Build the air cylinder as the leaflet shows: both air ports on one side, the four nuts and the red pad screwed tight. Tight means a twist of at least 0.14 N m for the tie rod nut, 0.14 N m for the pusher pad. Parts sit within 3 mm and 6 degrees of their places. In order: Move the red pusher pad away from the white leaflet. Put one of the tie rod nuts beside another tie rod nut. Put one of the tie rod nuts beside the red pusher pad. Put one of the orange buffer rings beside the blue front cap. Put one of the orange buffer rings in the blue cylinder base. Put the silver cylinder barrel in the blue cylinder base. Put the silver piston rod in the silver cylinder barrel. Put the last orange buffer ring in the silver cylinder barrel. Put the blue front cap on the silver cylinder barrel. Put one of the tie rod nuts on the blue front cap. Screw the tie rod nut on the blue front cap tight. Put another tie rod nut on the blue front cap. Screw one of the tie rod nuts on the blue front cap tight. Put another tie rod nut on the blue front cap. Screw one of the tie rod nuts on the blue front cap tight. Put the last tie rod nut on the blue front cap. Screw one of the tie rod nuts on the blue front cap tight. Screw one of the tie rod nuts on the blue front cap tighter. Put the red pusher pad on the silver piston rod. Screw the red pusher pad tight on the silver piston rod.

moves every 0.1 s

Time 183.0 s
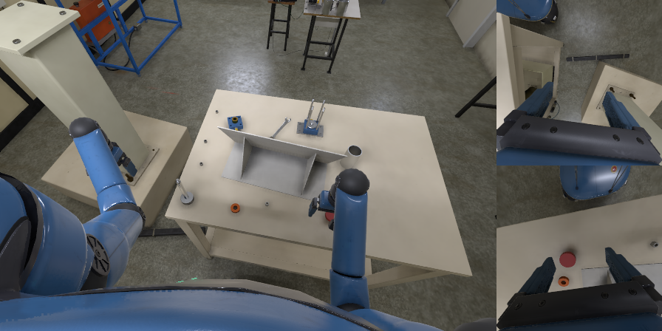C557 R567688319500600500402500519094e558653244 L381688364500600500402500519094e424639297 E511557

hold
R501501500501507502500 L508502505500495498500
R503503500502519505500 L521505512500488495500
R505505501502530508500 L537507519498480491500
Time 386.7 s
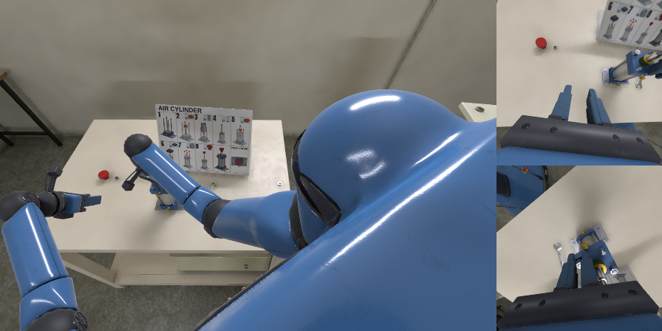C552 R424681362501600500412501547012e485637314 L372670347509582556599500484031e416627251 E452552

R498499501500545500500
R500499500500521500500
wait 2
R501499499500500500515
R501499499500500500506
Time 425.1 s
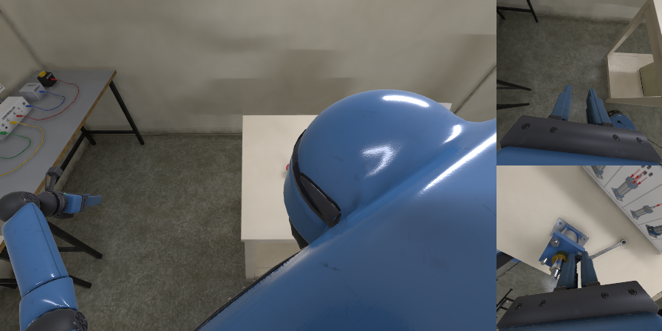C552 R641680386500600500571500571012e583617331 L372670347509582556599500484031e416627252 E452552

R499502499500499501515
R499502499500499501506
R499502499500500500500
hold
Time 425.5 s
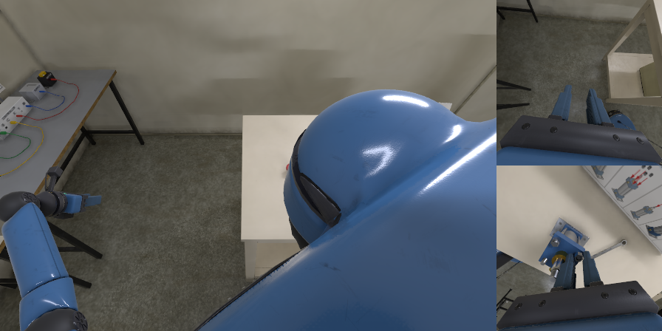C552 R641680386501600501570499571023e583617331 L372670347509582556599500484031e415627251 E452552

hold
hold
R500498498500498500500
R507497496501487499500
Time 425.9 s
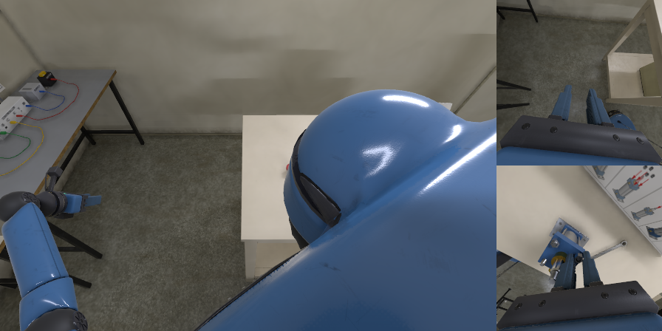C552 R641681386500600500567499574018e583617331 L372670347509582556599500484031e416627251 E452552

R513496495502474497500
R514498500501459497500
R510500507499448498500
R505499512498443499500
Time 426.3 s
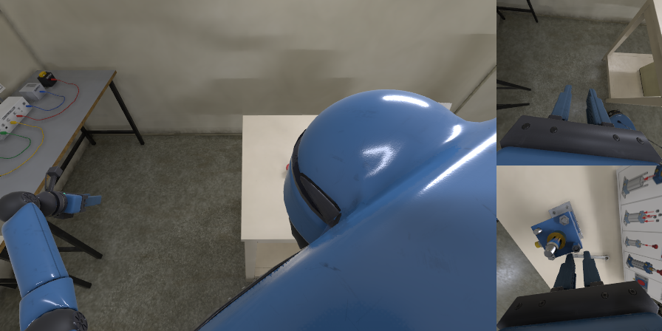C552 R646680387503600502507498600018e585613332 L372670347509582556599500484031e415628252 E452552

R500499514498442499500
R496499513499442499500
R493499511499442498500
R491499509499442498500
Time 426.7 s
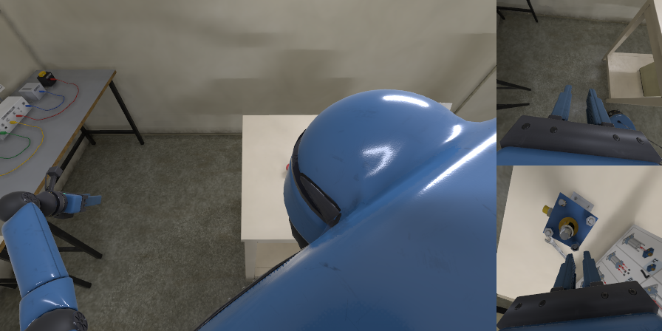C552 R644680392503600502426501567018e587607336 L372670347509582556599500484031e416627251 E452552

R489499507498442499500
R487500504498442499500
R487500501499443499500
R488500497499443499500
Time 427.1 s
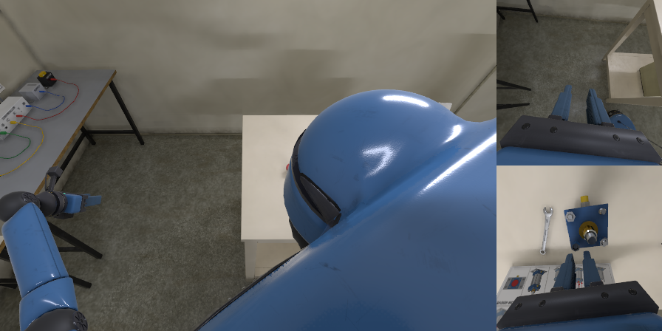C552 R639680394502600502401503485018e583612336 L372670347509582556599500484031e416627251 E452552

R490500493498444499500
R496500488498454500500
R502500486498467502500
R504500491498482502500
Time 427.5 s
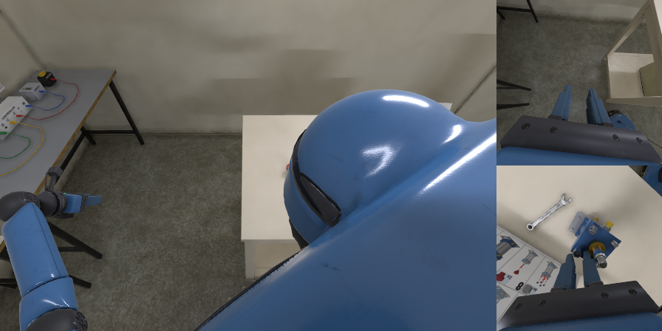C552 R638680390501600501426501432018e581617332 L372670347509582556599500484031e416627251 E452552

hold
R501500498
hold
R500499499500500500482
hold
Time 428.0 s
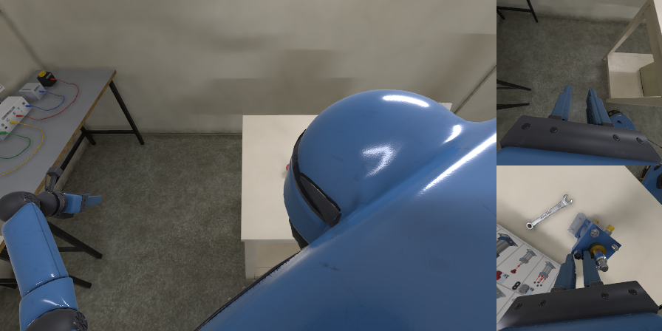C552 R638680389500600500430500429018e581617332 L372670347509582556599500484031e416627251 E452552

hold
hold
hold
hold
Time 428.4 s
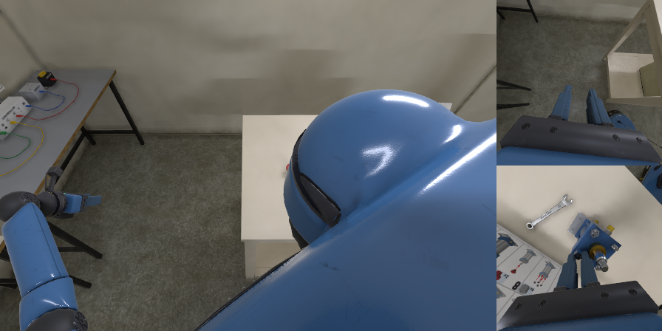C552 R638680389500600500430500429012e581617332 L372670347509582556599500484031e416627251 E452552

R500499500500505500500
R501499501500525500500
R503499501500547500500
R504499501500557500500
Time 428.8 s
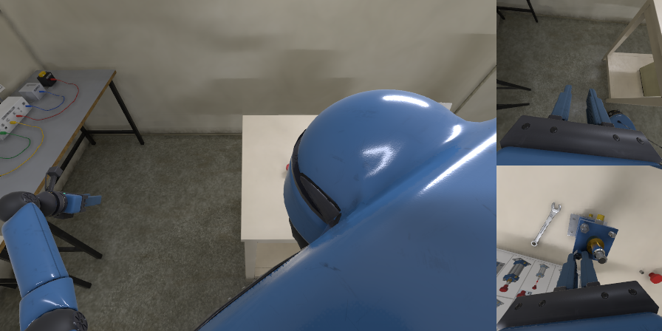C552 R639680389500600500409500460012e582615333 L372670347509582556599500484031e415627251 E452552

R504499500500558500500
R503499498500558500500
R503499497500558500500
R502499496500558500500
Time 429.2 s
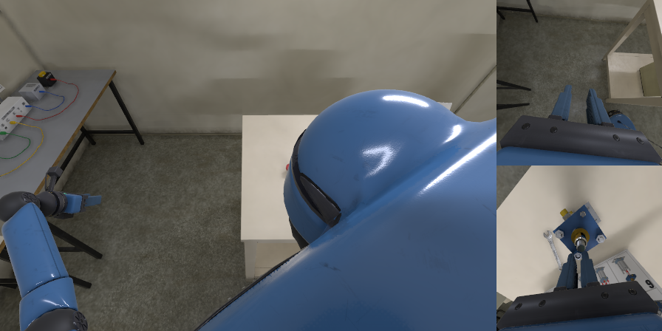C552 R641680389500600500411500546012e583613333 L371670347509582556599500484031e415627251 E452552

R501499496500558500500
R500499495500558501500
R499499495500558501500
R498499495500558501500
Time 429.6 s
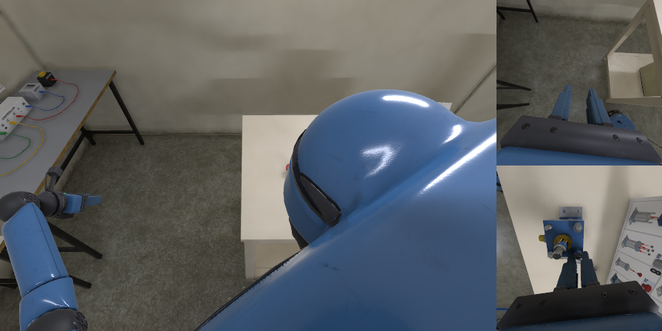C552 R642680387500600500481500598012e584614333 L371670347509582556599500484031e415627251 E452552

R497499495500558501500
R496499496500558501500
R495499497500554500500
R496499499500533500500
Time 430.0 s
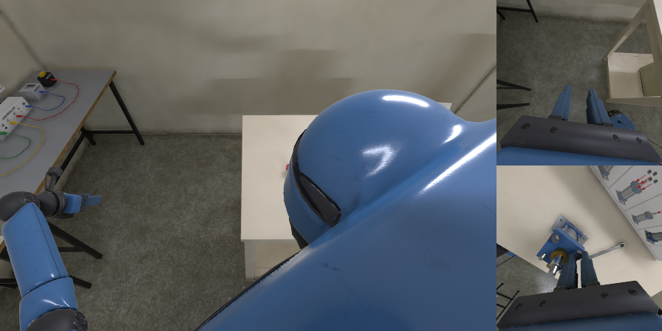C552 R642680385501600500563500578012e583617331 L371670347509582556599500484031e415628252 E452552

R497499500500511501500
hold
hold
R498499501500499500514
R498499501500499500507
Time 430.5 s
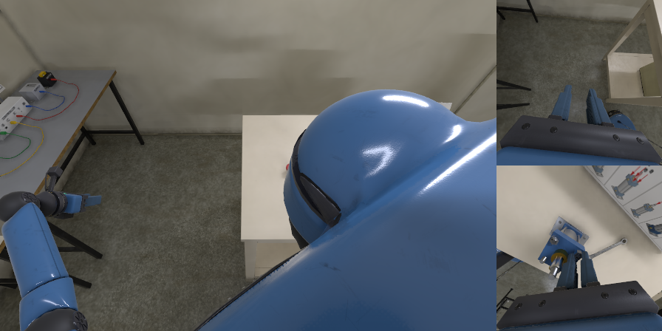C552 R642680385500600500571500571012e583617331 L372670347509582556599500484031e415628251 E452552

hold
hold
hold
hold
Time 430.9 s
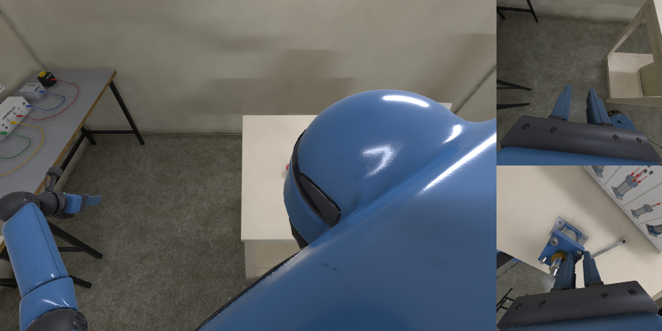C552 R642680385501600500571500571019e583617331 L372670347509582556599500484031e415627251 E452552

R499500500500497501500
R505500497501487500500
R511500495501474499500
R512499500501459499500
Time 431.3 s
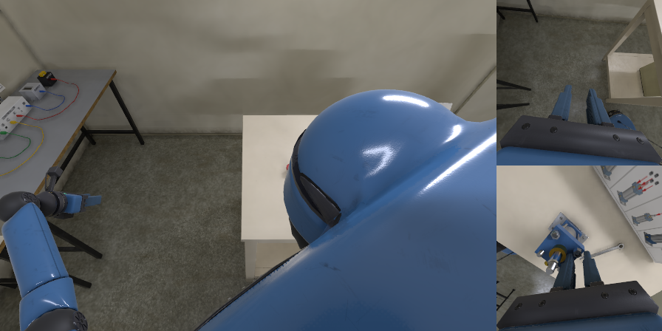C552 R643680385501600500560499580019e584616330 L372670347509582556599500484031e416627251 E452552

R510499508500448499500
R505500512499443499500
R500500513499442499500
R495500513500442499500
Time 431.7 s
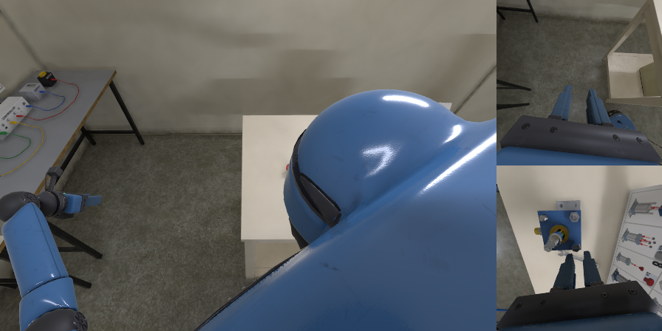C552 R646681389501600501473500596019e588606335 L372670347509582556599500484031e415627251 E452552

R493499512500442499500
R491499509499442499500
R490498506499442499500
R488499504499442499500
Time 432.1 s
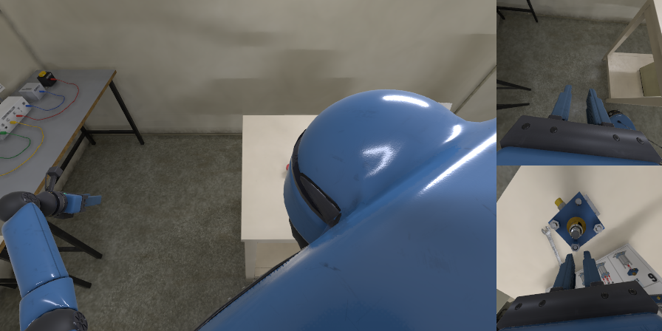C552 R642680393502600501408501539019e586606337 L372670347509582556599500484031e416627251 E452552

R487501501499442500500
R488501497499442500500
R491500493499444500500
R497499489499454500500
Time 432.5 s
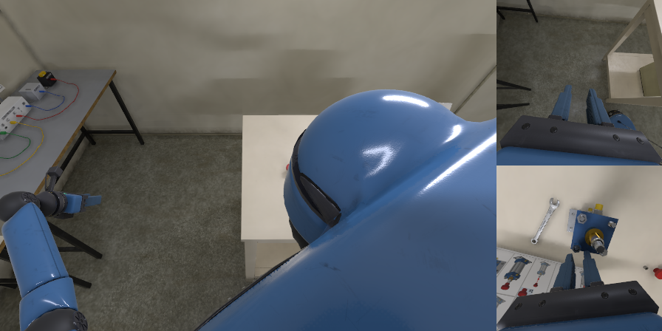C552 R638680393501600501407502463019e581615334 L372670347509582556599500484031e416627251 E452552

R503499487499467501500
R503500491499483501500
hold
R501500498
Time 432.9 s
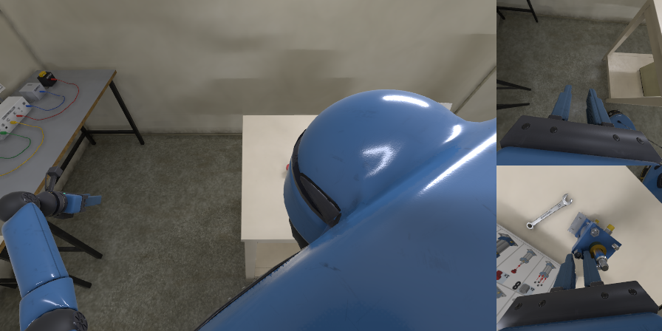C552 R638680389500600500430500429019e581617333 L372670347509582556599500484031e416627251 E452552

R500500498500500500500
hold
hold
R500500499500500500481
hold
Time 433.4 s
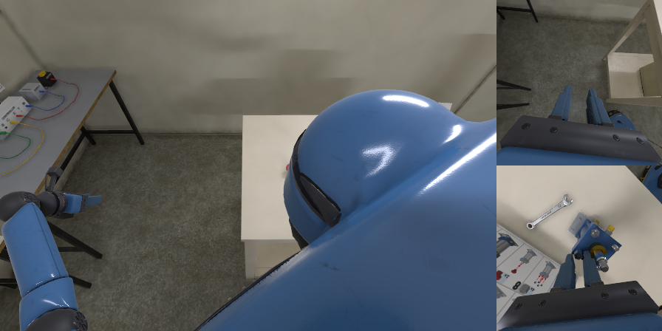C552 R638680389500600501430501429019e581617332 L372670347509582556599500484031e416627251 E452552

hold
hold
hold
hold
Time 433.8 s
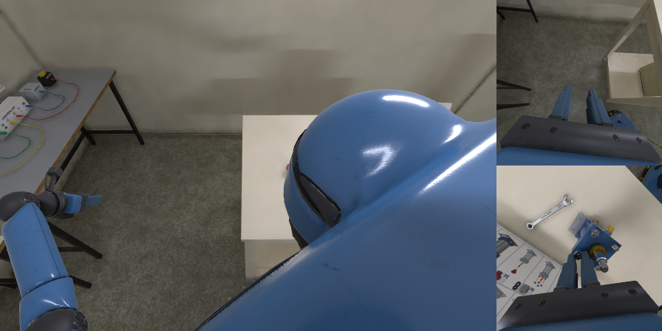C552 R638680389500600500430501429012e581617332 L372670347509582556599500484031e416627251 E452552

R500499499500504500500
R502499500500525500500
R503499501500547500500
R504499501500557500500
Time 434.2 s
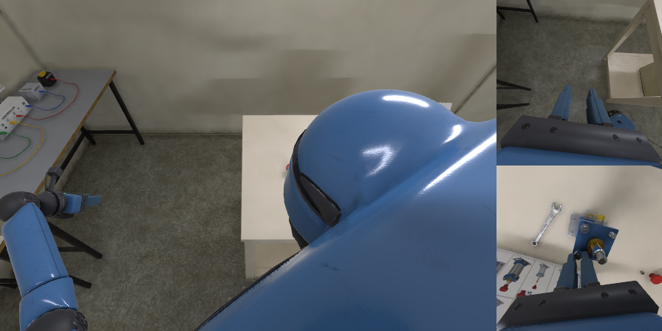C552 R639680389501600500405501470012e582616333 L372670347509582556599500484031e416627251 E452552

R504500500500559501500
R504499498500558500500
R504499497500558500500
R503499496500558501500
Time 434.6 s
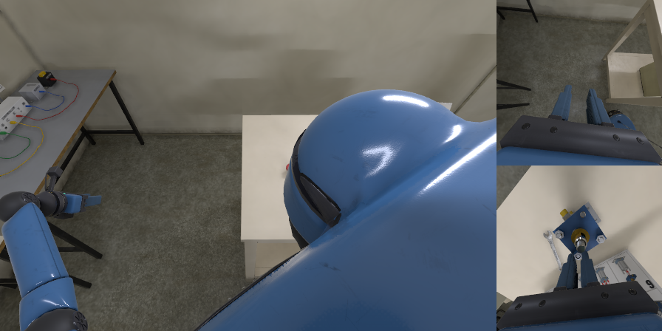C552 R641680389500600500417500556012e583613333 L372670347509582556599500484031e415627251 E452552

R502499496500558500500
R501499495500558500500
R500499495500558501500
R499499495500558501500
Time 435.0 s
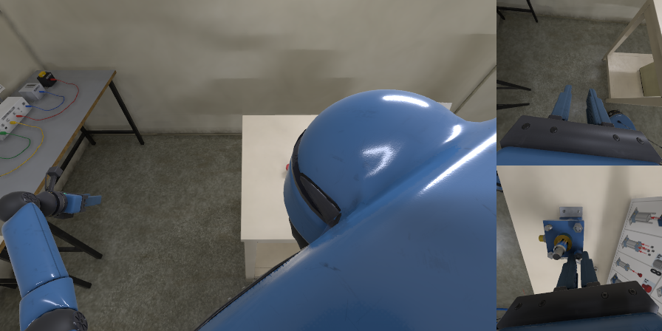C552 R642680387500600500481500598012e584614333 L371670347509582556599500484031e415627251 E452552

R498499495500558500500
R497499496500558500500
R496499496500554501500
R497499498500533500500
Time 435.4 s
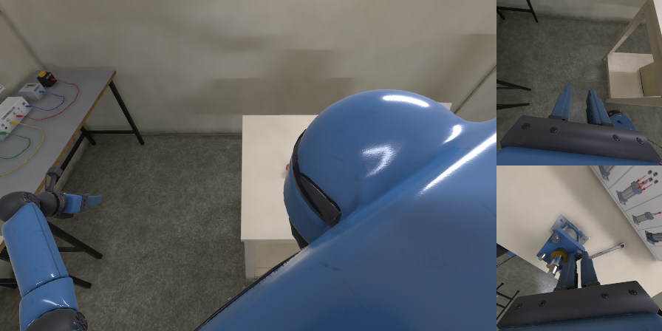C552 R642680385500600500567500574012e583616331 L372670347509582556599500484031e415628251 E452552

R498499500500511500500
hold
hold
R498499501500500500514
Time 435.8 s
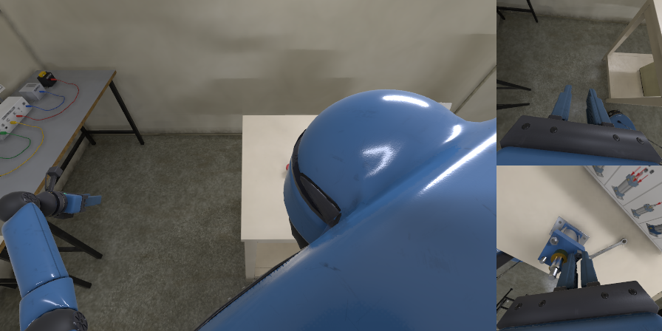C552 R642680385500600500571500571012e583617331 L372670347509582556599500484031e415627252 E452552

R498499501500499500507
R498499501500499501500
hold
hold
